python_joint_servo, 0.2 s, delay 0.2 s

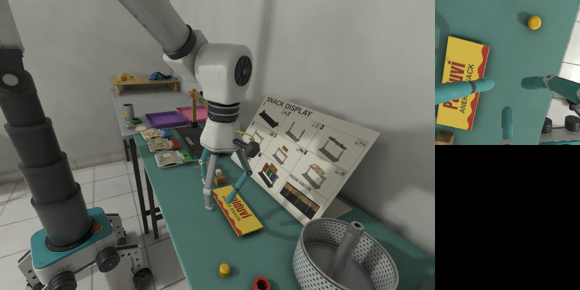R joints 52 98 -92 104 84 -51 -138, 287 -649 113, 0 1 -100, -83 56 1, 39, tips 0 -26 199, 23 13 199, -22 13 200. Torso joints 496. Base. Camera 29 -911 441, 62 65 -45, 74 -67 4
arm.servo_j([0.904, 1.705, -1.600, 1.819, 1.473, -0.882, -2.403])
arm.gripper.move(0.039)
arm.move_thumb(0.000, -0.026, 0.199)
arm.move_index(0.023, 0.013, 0.199)
arm.move_middle(-0.022, 0.013, 0.200)
torso.move(0.496)
base.move(0.000, 0.000, 0.000)

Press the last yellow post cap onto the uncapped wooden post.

arm.servo_j([0.847, 1.689, -1.667, 1.597, 1.643, -0.749, -2.635])
arm.move_thumb(0.000, -0.025, 0.199)
arm.move_index(0.022, 0.013, 0.199)
